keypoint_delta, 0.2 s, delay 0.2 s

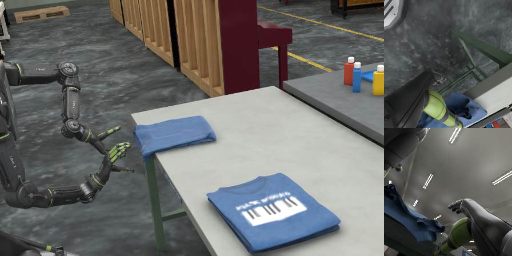R -327 818 1708, 95 0 30, 0 -100 0, 96, tips 15 -12 123, 21 105 124, 4 106 125, -12 107 122, -28 105 102. L -391 822 1894, 95 0 31, 0 -100 0, 96, tips 15 12 123, 21 -106 124, 4 -107 125, -13 -107 122, -28 -104 103. Base. Camera 1611, -4 39 92, 100 9 0

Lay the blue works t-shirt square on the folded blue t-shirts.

R517507510504491502496491498t499500500i500499501m500499500r500500499l500499500 L516524505480466494514463504t500500500i500500500m500500500r500500500l500500500 B500500500
